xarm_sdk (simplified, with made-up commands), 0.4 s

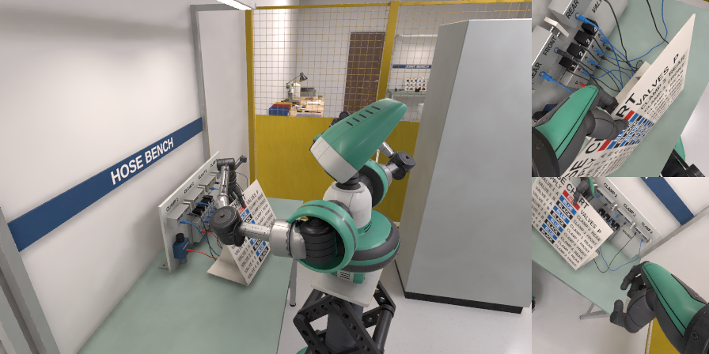R 294 -482 382, 0 0 -100, 90 43 0, 10, tips 17 29 106, 17 65 108, 7 43 74, -10 40 66, -22 39 59. L 486 -71 241, -56 -12 -82, -82 21 53, 0, tips 16 -40 124, 20 -54 126, 6 -49 125, -12 -42 119, -28 -49 109. Base. Camera -210 865 886, 48 -78 -40, -85 -52 -1
right.set_servo_cartesian([293.7, -481.9, 381.9, -180.0, 0.0, 115.3])
right.set_gripper_position(92)
right.move_thumb(17.1, 28.8, 106.0)
right.move_index(17.5, 65.1, 107.7)
right.move_middle(6.5, 43.3, 74.4)
right.move_ring(-9.7, 39.9, 65.7)
right.move_little(-21.6, 38.8, 59.4)
left.set_servo_cartesian([486.0, -71.0, 240.9, 147.2, -12.6, -96.5])
left.set_gripper_position(0)
left.move_thumb(16.4, -40.1, 123.8)
left.move_index(20.3, -54.2, 125.5)
left.move_middle(5.7, -49.5, 125.2)
left.move_ring(-12.0, -42.4, 119.2)
left.move_little(-27.9, -49.1, 108.7)
base.move(0.0, 0.0, 0.0)

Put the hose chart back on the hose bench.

right.set_servo_cartesian([293.5, -481.7, 382.0, -180.0, 0.0, 115.3])
right.set_gripper_position(94)
right.move_thumb(17.2, 28.7, 106.0)
right.move_index(17.1, 65.5, 107.8)
right.move_middle(6.5, 43.3, 74.6)
right.move_ring(-9.9, 40.7, 65.1)
right.move_little(-21.4, 38.8, 59.5)
left.set_servo_cartesian([486.9, -70.8, 231.7, 147.1, -12.7, -96.5])
left.move_thumb(10.6, -72.2, 105.9)
left.move_index(19.4, -32.7, 114.8)
left.move_middle(5.1, -41.1, 120.1)
left.move_ring(-11.0, -38.4, 116.3)
base.move(-0.1, 0.0, 0.0)
